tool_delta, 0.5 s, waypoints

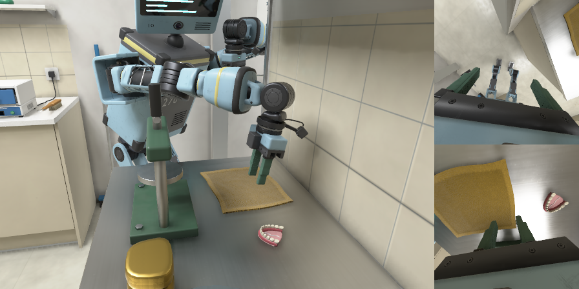R 106 348 678, -19 98 -4, 32 2 -95, 40. L 66 200 1180, 0 100 0, -54 0 -84, 110. Camera 436, 0 36 93, 100 -1 0

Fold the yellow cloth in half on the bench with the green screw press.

R519509570497502504500 L500500500
